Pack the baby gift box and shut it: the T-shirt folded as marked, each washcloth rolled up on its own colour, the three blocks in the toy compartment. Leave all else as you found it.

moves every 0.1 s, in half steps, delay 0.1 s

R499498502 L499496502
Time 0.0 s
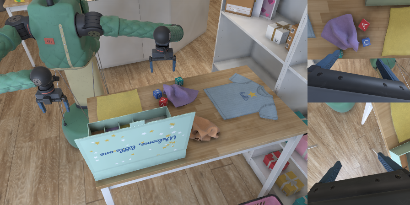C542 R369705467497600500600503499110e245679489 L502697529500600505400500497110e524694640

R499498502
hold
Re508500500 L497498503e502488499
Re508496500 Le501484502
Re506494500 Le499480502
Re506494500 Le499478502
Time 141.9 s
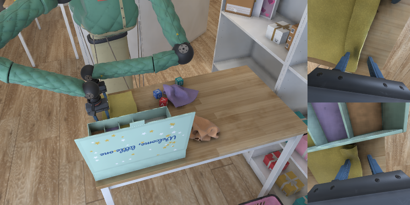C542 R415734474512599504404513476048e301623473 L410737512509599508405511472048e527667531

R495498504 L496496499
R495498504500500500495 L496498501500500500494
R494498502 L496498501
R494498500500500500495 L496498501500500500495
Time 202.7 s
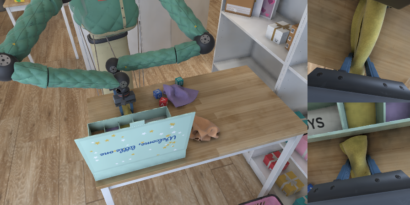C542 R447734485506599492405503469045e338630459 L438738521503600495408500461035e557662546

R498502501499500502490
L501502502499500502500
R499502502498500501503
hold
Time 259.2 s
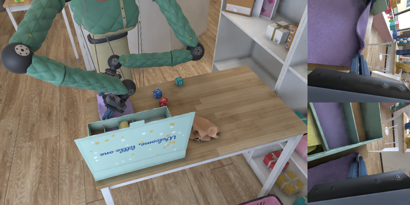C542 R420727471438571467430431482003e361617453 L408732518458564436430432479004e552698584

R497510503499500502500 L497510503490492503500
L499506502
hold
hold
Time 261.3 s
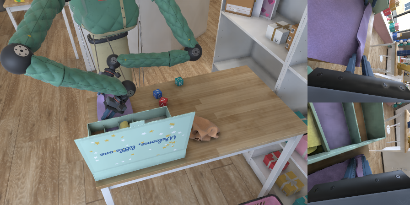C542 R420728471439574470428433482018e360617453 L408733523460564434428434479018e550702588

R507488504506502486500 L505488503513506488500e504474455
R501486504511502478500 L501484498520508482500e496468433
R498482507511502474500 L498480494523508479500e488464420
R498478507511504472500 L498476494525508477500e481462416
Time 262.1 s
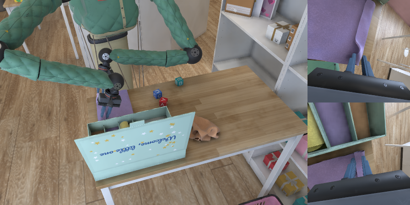C542 R420722473468594485409466477018e334612457 L409726520477590463410465473018e544688560

R494492508511502472500 L499492490525504478500
R491496505511500474506 L497496488527502478506
R487500504511500474500e429500528 L490500486527502478500
R483502505511500472500e428500533 L487502485527502478500
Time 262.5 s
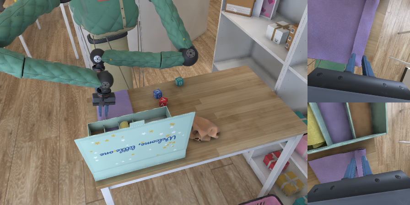C542 R417722473485599492404484475018e321612461 L408726518489597479406483471024e537685551

R478504504511500472500e423498536 L487504483525502478500
R476506503511500472506e424502540 L484508482525502478506
R475508501511500474500e426506541 L482512480526500480500
R475510499509502474500e435508541 L483510482526500480500e441474454
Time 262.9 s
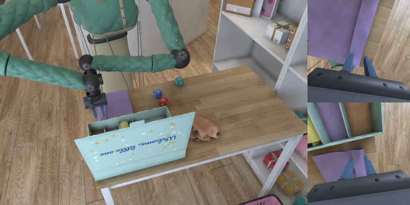C542 R412724473506600501403506475030e304611469 L405727514505600499404504471030e525682542

R485506500506502484500 L491506490515500487500e464472462
L497498497
hold
hold
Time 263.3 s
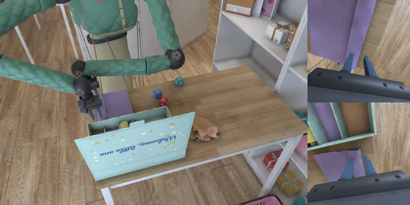C542 R409726473516599504404516476030e295612475 L403729512512599508405514472030e518678536

hold
hold
hold
L499498502
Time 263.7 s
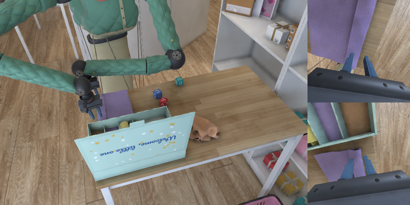C542 R409726473515599504404516476030e295612475 L403729512512599508405514472030e518678536

hold
L501498502
hold
R501496502
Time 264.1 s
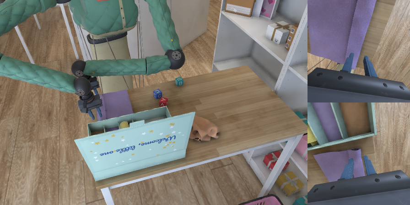C542 R409726473515599504404516476030e295612475 L403729512512599508405514472030e517678536

R498504509 L500504508e500492494
R496516522 L499516519e506478486
R495524528501498502503 L500524523499500502503e509480487
R498524521 L503524520e508494498
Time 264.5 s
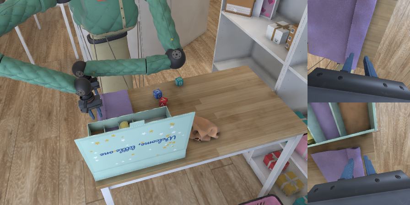C542 R408728475515599504404516476030e295613475 L402731514512599508405514472030e518677534

R499520513499500502496 L504522513501500502500
R500518508 L502518508
R499514504 L501514502501500502496
R499512502 L500512500
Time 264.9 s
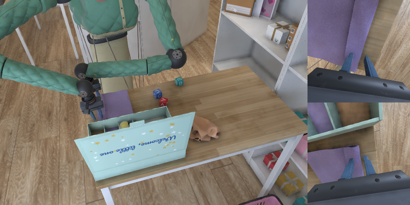C542 R408733477514599504404514476029e297616474 L403736516511599508405512472033e519677535

R499508502500500500494 L502508501500500500490
R503504503 L505504503
R503502503500500500494 L507504504498500501494
R505500505 L509504504
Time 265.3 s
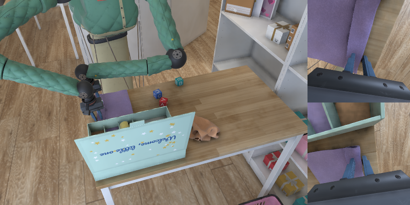C542 R408734477514599504404515476019e297617474 L403737516511599508405513472018e519677536

R505502505501500502491 L510504506500500500492
R507502504501500502491 L510504506
R510502506500500500495 L508506506500500500497
R510502506 L510506506
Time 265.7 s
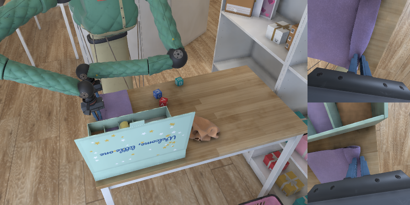C542 R409734477514599505404515476009e298617474 L404737516511599507405513472006e521677536

R508502506 L507506504
L507504504
hold
hold
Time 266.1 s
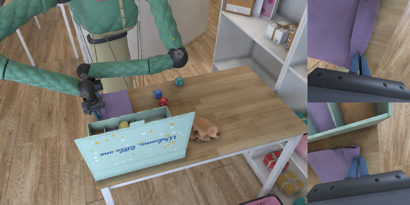C542 R410734478514599504404515476008e299617473 L405737517511599507405512472006e522677536

hold
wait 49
R505490505495500512500 L505492503497500511500
R507478504492500525500e553490466 L507482502494500524500
R511474503492500529500e568486460 L511476503492500529500
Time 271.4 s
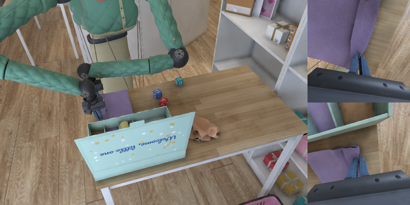C542 R410733478511599503404511476006e300617472 L406737517508599507405509472005e524677537

R514474504492500529500 L512474505492500529500
R514478506492500529500 L510478506492500529500
R514482506492500529500 L508484506491500527500e555506541
R519486507492500531500 L514488504492500529500e562508549
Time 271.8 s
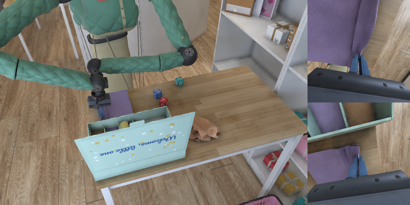C542 R413728478490599497404490476005e314615465 L408732517486599501405487472005e536679546

R523490508491500534500 L520490505491500534500e569510562
R526492509491500534500 L525496508491500534500
R527492509491500534500 L526496509491500534500
R525496508491500534500 L521496509490500532500
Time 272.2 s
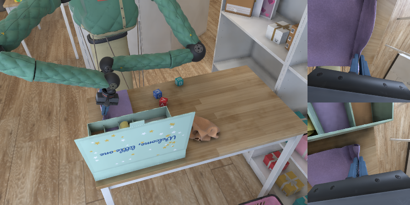C542 R418725480467594491409466477004e334615457 L411731517464593495411464473005e550682558

R522500506490500532495 L517502510490500532500
R516506506490500530500 L515506508490500532500
R514512506492500531500e600520493 L517512508490500532500
R514518506492500531500 L514518506492500531500
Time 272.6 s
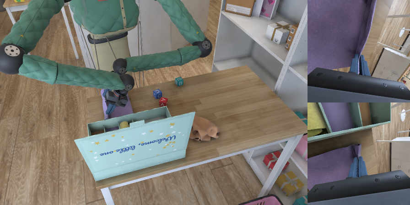C542 R424726481446583485420444481003e355618454 L415731519443581489422442477005e562685575

R516518506492500529500 L512520505492500529500
R510512506495500518500 L507514504495500518500
L503504503498500507500
hold
